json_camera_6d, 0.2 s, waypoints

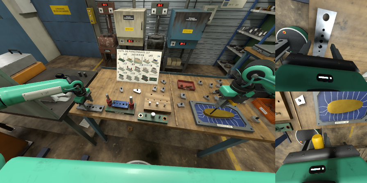R 430 73 479, -1 70 72, 100 4 -3, 19. L -364 96 682, 0 70 72, 15 -71 69, 70. Base. Head 3 46. Camera 610, 0 -70 -72
{"right": {"position": [0.430, 0.073, 0.479], "rotation": [0.048, -0.717, 0.696, 0.999, 0.039, -0.029], "gripper": 0.019}, "left": {"position": [-0.364, 0.096, 0.682], "rotation": [-0.989, -0.102, 0.106, 0.147, -0.709, 0.690], "gripper": 0.070}, "base": [0.000, 0.000, 0.000], "head": [0.051, 0.798]}

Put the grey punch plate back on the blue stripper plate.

{"right": {"position": [0.431, 0.073, 0.479], "rotation": [0.048, -0.717, 0.696, 0.999, 0.039, -0.029], "gripper": 0.011}, "left": {"position": [-0.365, 0.108, 0.694], "rotation": [-0.989, -0.101, 0.107, 0.147, -0.709, 0.690], "gripper": 0.070}, "base": [0.000, 0.000, 0.000], "head": [0.053, 0.798]}
